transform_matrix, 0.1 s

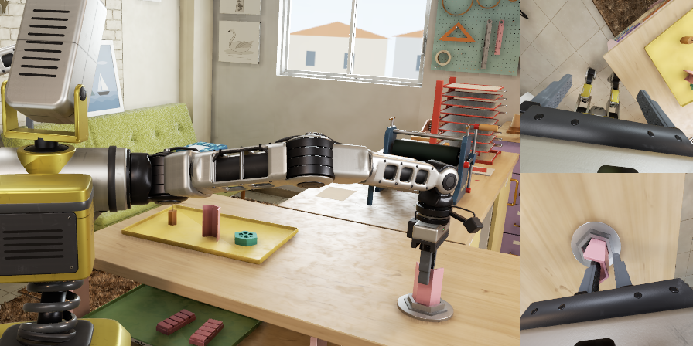R -52 -743 87, 0 0 -100, -75 66 0, 22. L 402 35 296, 0 0 -100, 0 -100 0, 110. Base. Camera -1055 -187 569, 95 -19 -25, -19 -98 4
right matrix: -0.664 -0.747 -0.001 -0.052 -0.747 0.664 -0.001 -0.743 0.002 0.000 -1.000 0.087; gripper: 0.022
left matrix: 1.000 0.002 0.001 0.402 0.002 -1.000 -0.001 0.035 0.001 0.001 -1.000 0.296; gripper: 0.110
base: 0.000 0.000 0.000

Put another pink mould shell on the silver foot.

right matrix: -0.665 -0.747 -0.002 -0.052 -0.747 0.665 0.000 -0.743 0.001 0.002 -1.000 0.101
left matrix: 1.000 0.001 0.001 0.402 0.001 -1.000 -0.001 0.035 0.001 0.001 -1.000 0.296
